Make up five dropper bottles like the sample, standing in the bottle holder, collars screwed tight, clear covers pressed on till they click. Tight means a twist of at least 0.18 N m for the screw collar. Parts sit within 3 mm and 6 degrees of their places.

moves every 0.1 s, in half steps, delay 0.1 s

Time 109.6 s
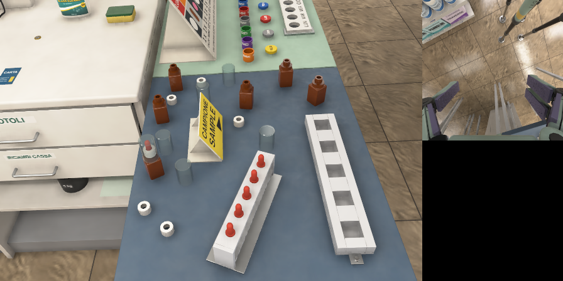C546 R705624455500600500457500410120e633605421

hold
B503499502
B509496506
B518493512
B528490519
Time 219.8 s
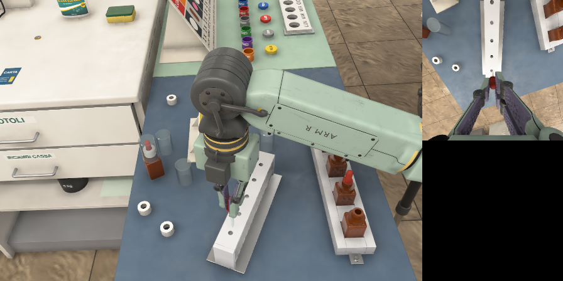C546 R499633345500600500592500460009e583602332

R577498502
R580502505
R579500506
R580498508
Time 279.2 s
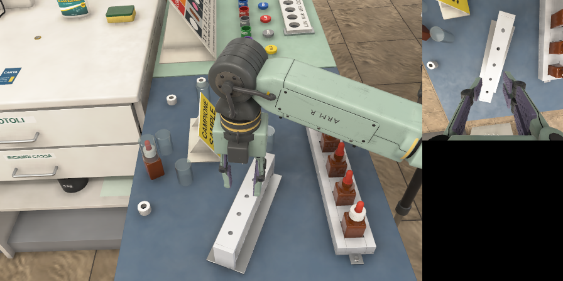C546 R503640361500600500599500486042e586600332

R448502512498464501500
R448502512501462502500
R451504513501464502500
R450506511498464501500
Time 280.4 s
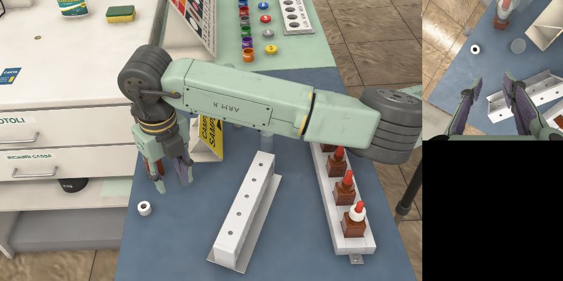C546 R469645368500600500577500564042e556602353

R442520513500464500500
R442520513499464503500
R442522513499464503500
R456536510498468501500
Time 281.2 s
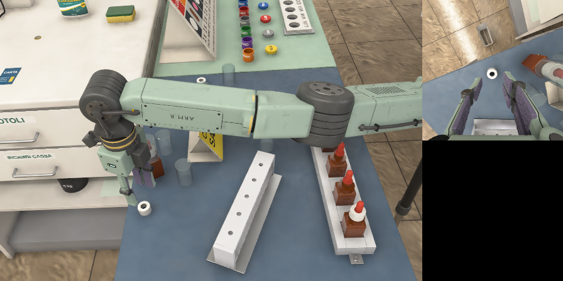C546 R450659372501600500537500593042e538613372

R499506498500498500500
hold
hold
R501506502
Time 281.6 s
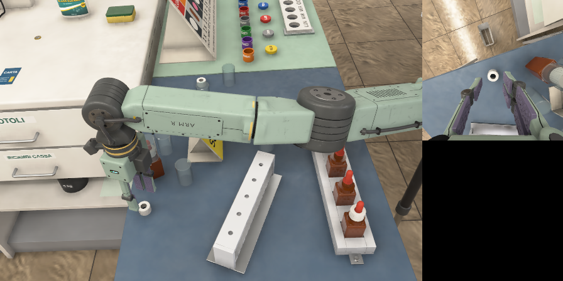C546 R450661372500600499534500594042e539614370

R502514504
R501522502
R500528500
R500530500
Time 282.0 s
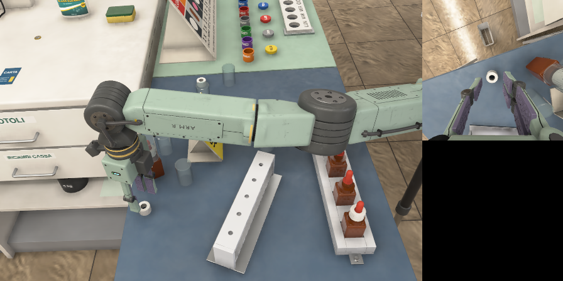C546 R450664373500600499534501594042e539615369

R499530498
R500524500
R501518502
R503510501
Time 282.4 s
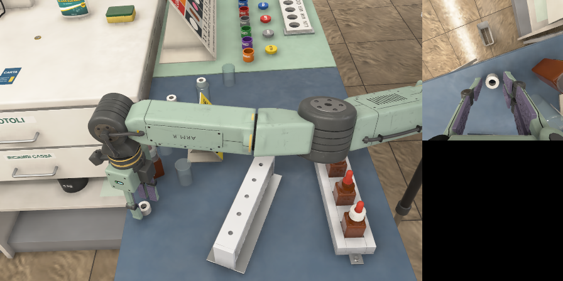C546 R450670372500600499534500594042e539617367

hold
hold
hold
R500500500500500500481
hold
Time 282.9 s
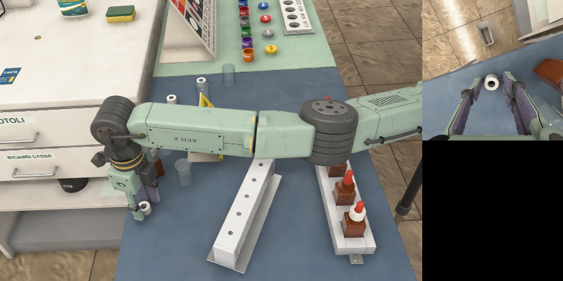C546 R450672373500600499534500594042e540617366

hold
hold
hold
hold
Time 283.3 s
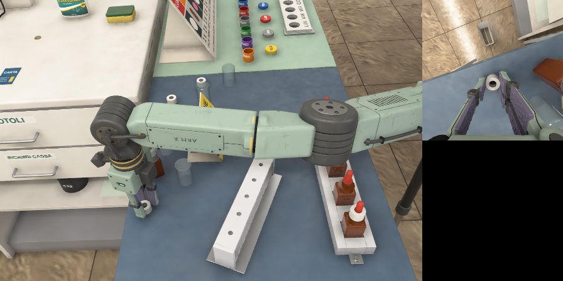C546 R450672373500600499534501594025e540617366

hold
hold
R500484500500498500500
R501466497500494500500
R500446500500492500500
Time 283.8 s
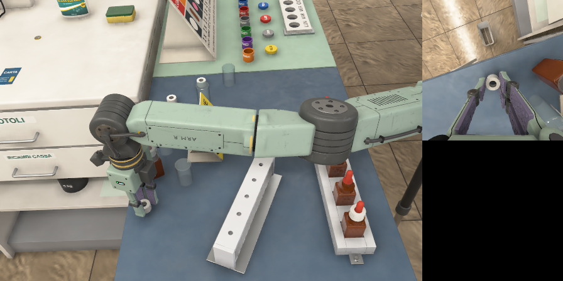C546 R450669372500600499533500594025e540617367

R496430502500490500500
R498420501500486500500
R505418497500482500500
R522432496500474500500
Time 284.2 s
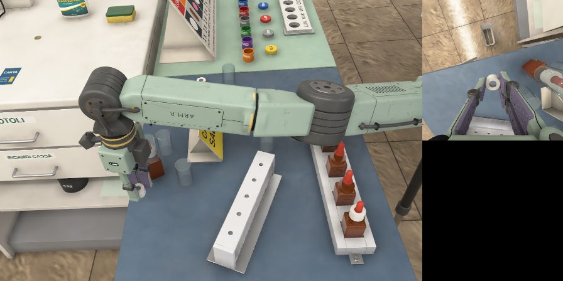C546 R450654372500600500524500597025e538612372

R538448495500466500500
R547468492500464500500
R550480493500464500500
R553484494500464500500
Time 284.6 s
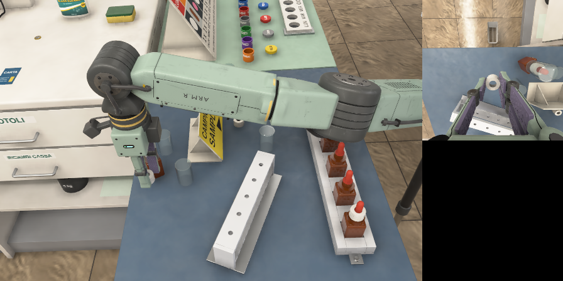C546 R458644371500600499500501600025e545604366

R555486495502464499500
R557486494501462497500
R556488492501462497500e544486458
R555490495502464499500e542498455
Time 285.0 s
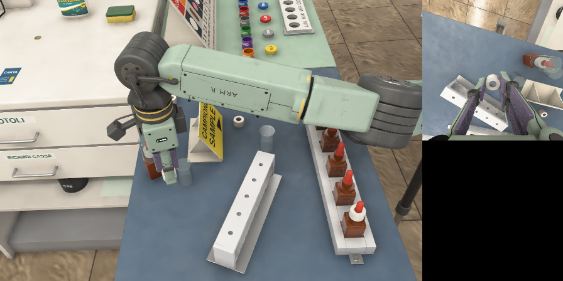C546 R470640370500600499472501596025e556597355

R553492494502464499500e540504458
R554492496502464499500e539502461
R556492497501462497500e539508461
R558494496501462497500e541502465
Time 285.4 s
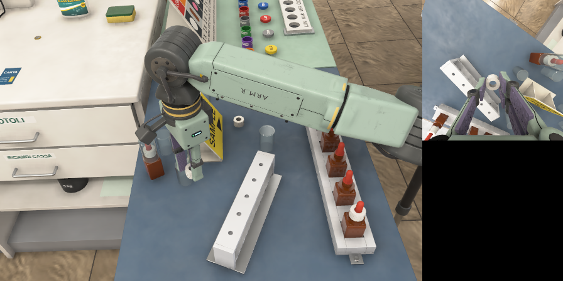C546 R480639369500600500450500587025e566597346

R558496496502464499500e548494470
R560494495500464500500e547504468
R564494493501464497500e546510466
R563496496501462497500e551498473
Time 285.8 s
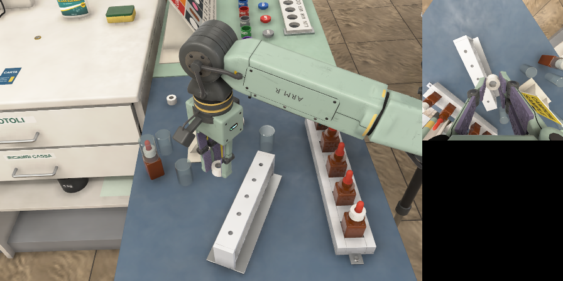C546 R495637369500600499426500567025e576597339

R563498500502464499500
R563500505502464499500e553494481
R561502501501464497500e544512476
R562502499501464497500e539520474
